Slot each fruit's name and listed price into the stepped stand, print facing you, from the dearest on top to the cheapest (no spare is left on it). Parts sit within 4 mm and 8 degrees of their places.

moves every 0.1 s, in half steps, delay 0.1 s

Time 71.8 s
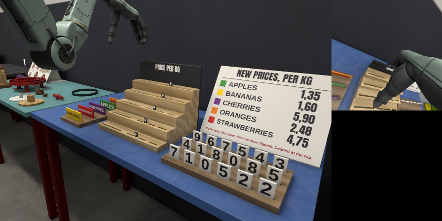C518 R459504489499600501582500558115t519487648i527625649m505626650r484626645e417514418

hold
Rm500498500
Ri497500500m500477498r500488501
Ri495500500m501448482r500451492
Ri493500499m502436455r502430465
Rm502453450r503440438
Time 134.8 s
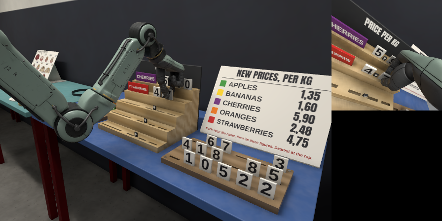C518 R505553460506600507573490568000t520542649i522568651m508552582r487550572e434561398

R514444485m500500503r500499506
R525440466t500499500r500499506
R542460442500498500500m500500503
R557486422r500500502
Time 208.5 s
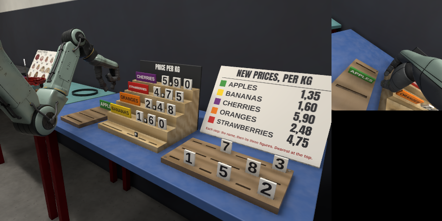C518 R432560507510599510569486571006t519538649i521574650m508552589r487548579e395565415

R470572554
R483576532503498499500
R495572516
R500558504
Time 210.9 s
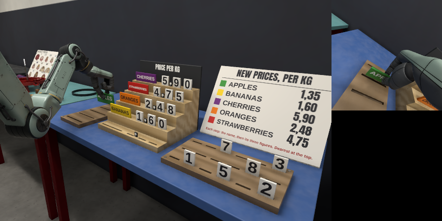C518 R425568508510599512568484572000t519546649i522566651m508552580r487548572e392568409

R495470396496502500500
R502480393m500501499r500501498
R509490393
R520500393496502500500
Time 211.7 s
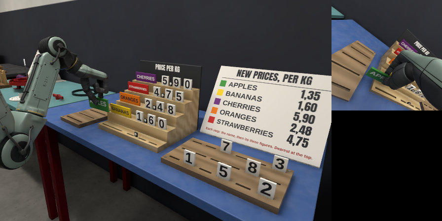C518 R434565464511599508569486571000t519546649i522566651m508553578r487550569e391577381

R566532453
R552538476
R532540489
R514530497
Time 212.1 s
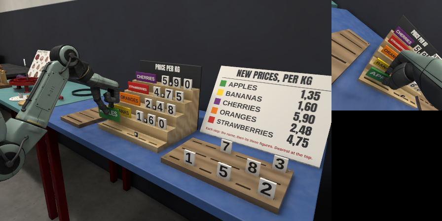C518 R445573457511599506569488571000t519546649i522566651m508553578r487550569e391579374

R503518499499500497500
hold
hold
hold
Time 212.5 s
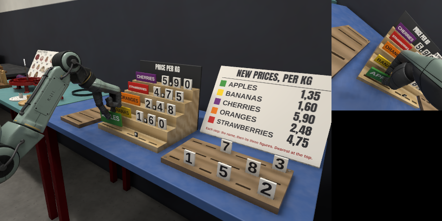C518 R446575457512599506569487571000t519546649i522566651m508553578r487550569e390579372

R500508504491500499500
R500516507485500498500
R500514507489504498500
R501510503497508501500
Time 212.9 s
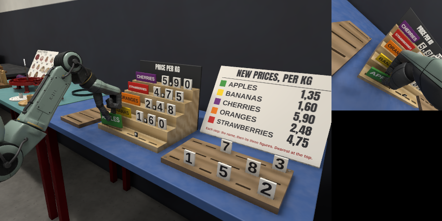C518 R446578458513599499570492571000t519546649i522566651m508553578r487550569e391578375

R500506500500508500500
R499506502500508500500
R499506502501502503500
R499506502502496504500
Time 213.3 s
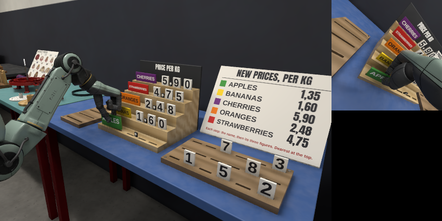C518 R446579458512599498573493568000t519546649i522566651m508553578r487550569e391578375

R502510497506496506500
R503512495508498510500
R503510495508500507500
R502510497504500505500
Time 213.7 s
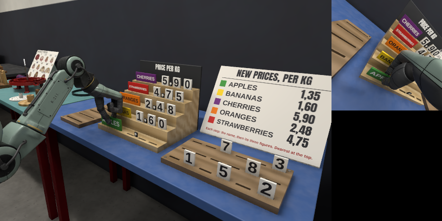C518 R446582457506600503572493569000t519546649i522566651m508553578r487550569e390579372

hold
hold
R500502500t502506498i501494498r500501500
Rt500502500i500498500r500501500
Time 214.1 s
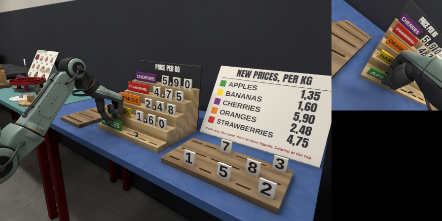C518 R446582457505600504572494569000t519546649i522566651m508553578r487550569e390579371

Rt500499500i500501500r500499500
R498502499r500499500
R499504497t500499500
R499500497t500499500i500501500
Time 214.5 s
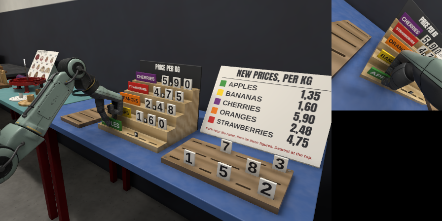C518 R446583457505600504572494569000t519544649i522567651m508553578r487550569e389579371

R500482500t500497500i499503500
R504464498t500494500i499508499m500500502r500499503
R517460484i499507499m500498505r500499506
R532464470t501497500i500504500m500498506r500499507
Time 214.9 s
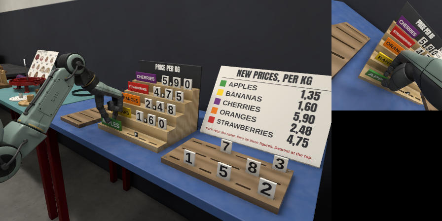C518 R447577455505600504572493569005t519539649i521573650m508553580r487549572e392578374

R551474454501498498500i500501500m500500503r500500506
R566484442m500500503r500500504
R573486434501500498500m500500503r500500503
R574486432504500498500
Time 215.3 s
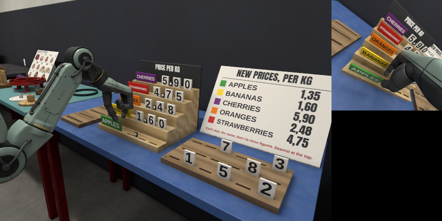C518 R459572445506600505572492569005t520539649i521574650m508552584r487549578e394578374

R576494432m499500503
R579500431501498498500m499500503
R578502430
R576504429501500498500m500501502
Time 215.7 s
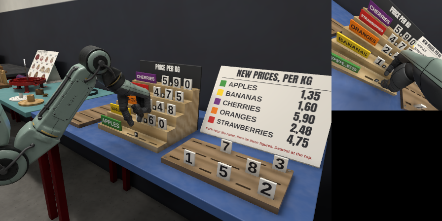C518 R478571428507600507570490570005t520539649i521575650m508552589r487548579e401578372

R576506429502500497500
R576510429
R574512428499498497500
R574510428502498497500
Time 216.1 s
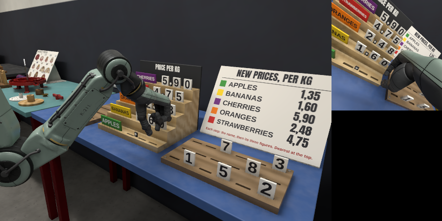C518 R495573412508599509569488571006t520539649i521575650m508552590r487549579e409576369

R574508428
R573506430501500498500
R568506434
R560510440499500497500
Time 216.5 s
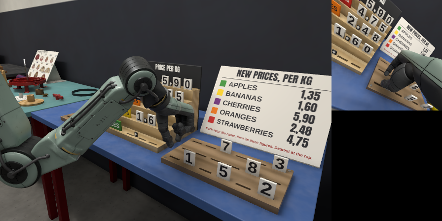C518 R511575396508599511569486571006t520539649i521575650m508552590r487549580e419573364

R543518456
R527526474501500498500
R513528489
R502526497
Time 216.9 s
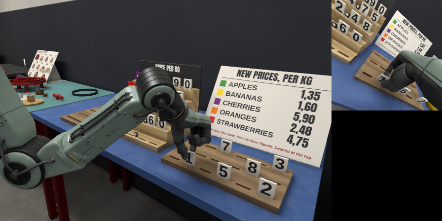C518 R518579390509599512568485572006t520539649i521575650m508552590r487548580e422572362

R498516499
hold
hold
hold
R502502501t500504500i500497500
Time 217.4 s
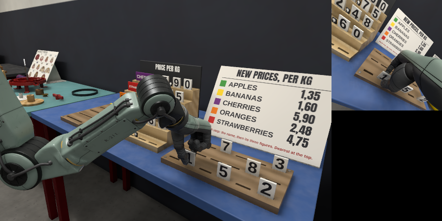C518 R518582389510599512568485571006t520539649i521575650m508552590r487548580e421573362

R502502504t500506500i500496500
R501502503i500496500
Rt500505500i501495500
Rt500505500i501495500
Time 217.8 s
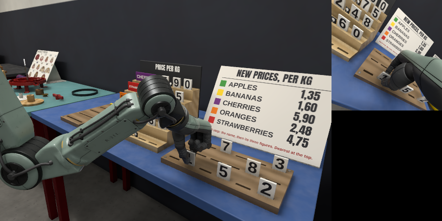C518 R519583390510599512568485571000t520544649i521571650m508552590r487549580e421573362

Rt500505500i501495500
Rt500502499i500499499
R500498500t500504498i500496498m500500497r500500498
R500488500m500499496r500500496
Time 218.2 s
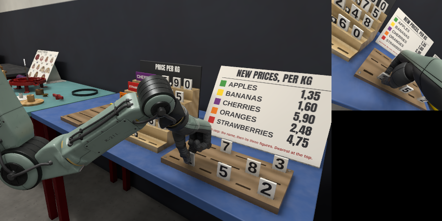C518 R519583390510599512568485571000t520546649i522568650m508552590r487548579e421573362

R502474501t500505499i501494499
R497456505m500500496r500500496
R488444512
R472440527
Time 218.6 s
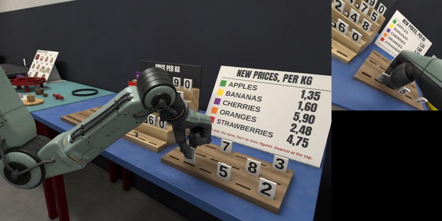C518 R518575390510599512568485571000t519546649i522567650m508552585r487549575e424572362

R457444544t501506498m500501497r500501498
R445456556499502502500
R436472564
R429484567499500502500
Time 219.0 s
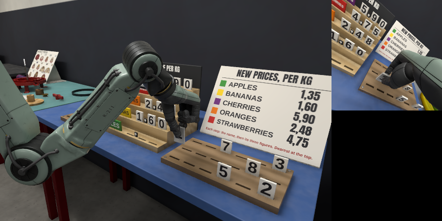C518 R508564401510599511569485571000t519547649i522567651m508553581r487550572e422573367

R426492568499500502500
R429500571
R430506572501500503500
R430510570501502503500
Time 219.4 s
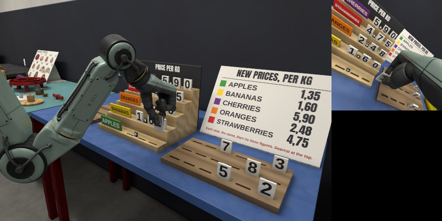C518 R492563416509599510570486570000t519547649i522567651m508553581r487550572e412575372

R431514568499502502500
R432518566
R433520565
R443522555501500503500
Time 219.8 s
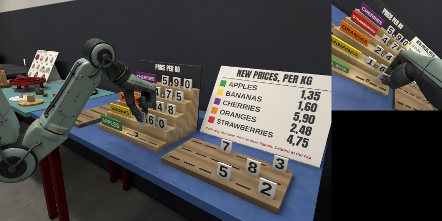C518 R476567431509599509571488570000t519547649i522567651m508553581r487550572e401578373

R459524541
R478530522
R491534506
R499524502
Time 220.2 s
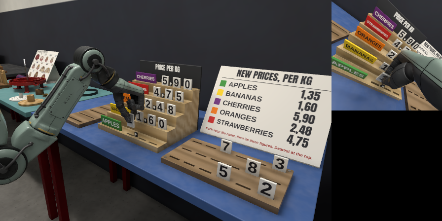C518 R468573439508599508571489569000t519547649i522567651m508553581r487550572e395578371

R500514500
hold
hold
hold
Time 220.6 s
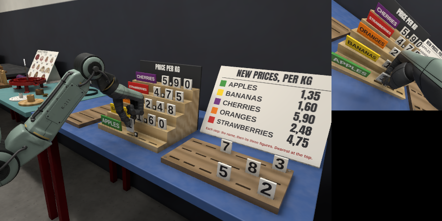C518 R468576439507599509571488569000t519547649i522567651m508553581r487550572e393579370

R502510501498502503500
R503520499497502505500
R503520499498502503500
R500516500
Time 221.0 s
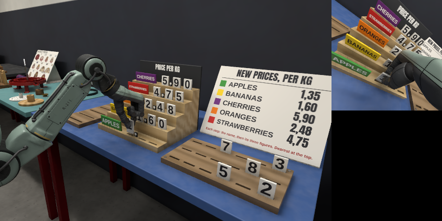C518 R469578439505600507572491569000t519547649i522567651m508553581r487550572e393579370

R498514499
R498516499
R500512500
R500508500
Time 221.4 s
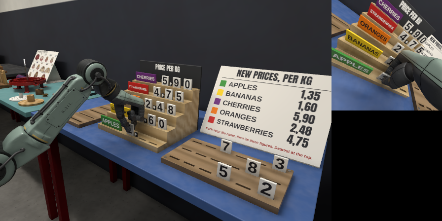C518 R468582439505600507572491569000t519547649i522567651m508553581r487550572e391579369

hold
hold
R500504500t501504499i500496499
Rt500501500i500499500
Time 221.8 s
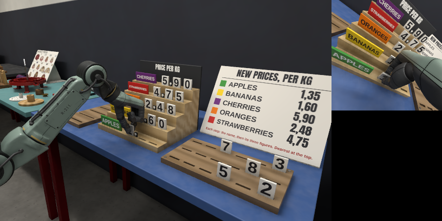C518 R468582439505600507572491569000t520547649i522568651m508553581r487550572e391579368

Rt500499500i500501500
R499504497
Rt500499500i500501500
R498498499t500499500
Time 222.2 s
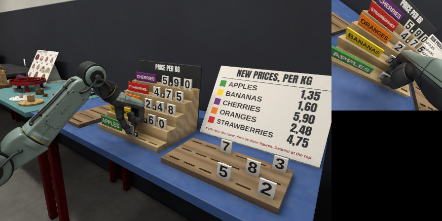C518 R468583438505600507572491569000t519546649i522569651m508553581r487550572e391579368

R498480499t500497500i500503500
R504460498t500493500i499507499m500500502r500499502
R522442483i499506499r500499505
R543434468i499503500m500501504r500499506
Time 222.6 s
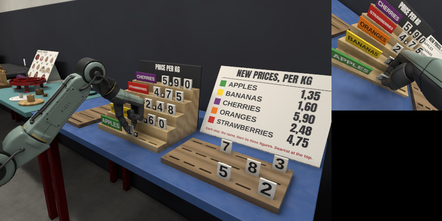C518 R469577438505600507572491569003t519541649i521573650m508553582r487549573e396578371

R565442455500498500500m500500503
R580456445i500499500r500500503
R587468441m500500503
R590476445501498498500
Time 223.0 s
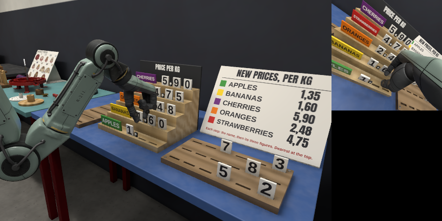C518 R484565427505600508572491569006t519538649i521575650m508553585r487548579e412575375

R591482446
R591484446499500497500m500499502
R591488446499500497500
R592490448
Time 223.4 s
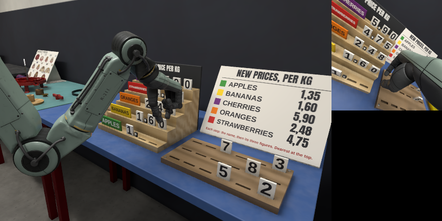C518 R505561415506599509571490570006t519538649i521574650m508553588r487548580e427570372

R592494448502500497500m500500501
R594496449
R595498452
R595498455500500496500
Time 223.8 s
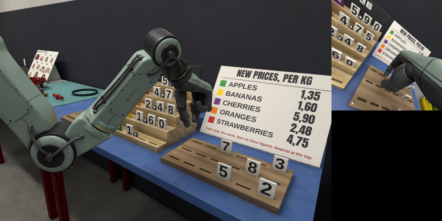C518 R526560403506599510570489570006t519538649i521574650m508553590r487548580e441563368

R597500456500498496500
R599500460
R600506462
R600512467500500496500
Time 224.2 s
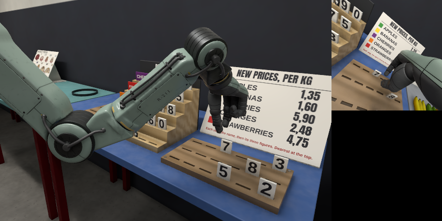C518 R548560393507599510569488571006t519538649i521574650m508553590r487548580e455552363

R592516472
R583520475500500496500
R575522477
R566526484
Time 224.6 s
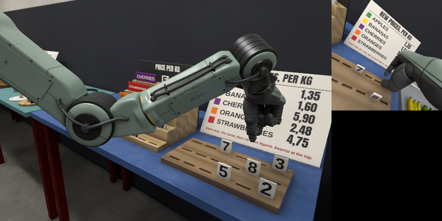C518 R568564387508599511568487572006t519538649i521574650m508553590r487548580e466540359

R559528487500502496500
R554534488
R540548492500500496500
R527562498
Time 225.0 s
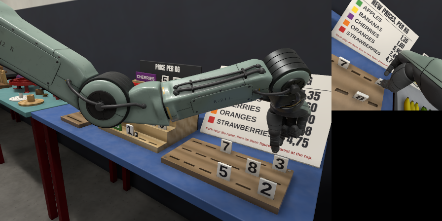C518 R580571383509599512568486572006t519538649i521574650m508553590r487548580e473529358

R515556502
R504540505
R500522504
hold
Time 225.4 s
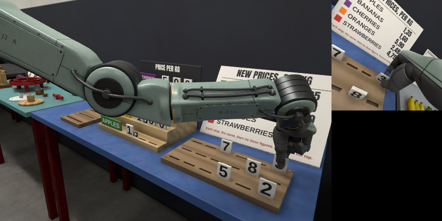C518 R583582383509599512568485572006t519538649i521574650m508553590r487548580e474527358

hold
hold
R499502502t500503500i500499500
R499504502t500506500i500495500
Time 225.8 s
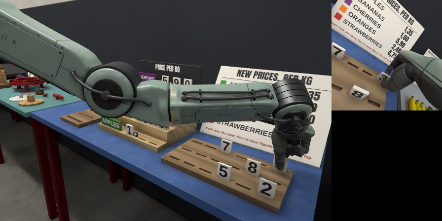C518 R583582383510599512568485572006t519538649i521574650m508553590r487548580e474527358

hold
Rt500506500i501495500
Rt500505500i501495500
Rt500505500i501495500
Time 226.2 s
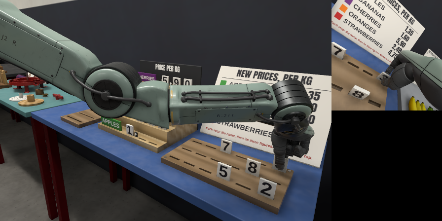C518 R583582383510599511568485572000t519545649i522569650m508553590r487548580e474527358

Rt500502499i500498499
R499498502t500505498i500496498m500500497r500500498
R499488502m500499496r500500496
R499474502t501506498i501495499
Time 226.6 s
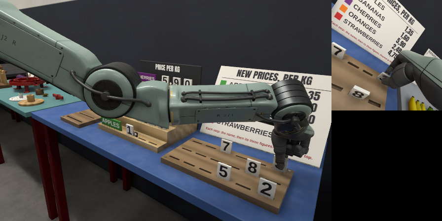C518 R583582384510599512568485572000t519547649i522568650m508553588r487548579e474528358

R493454503m500500496r500500496
R482444506
R468448514
R455458520m500500497r500501498
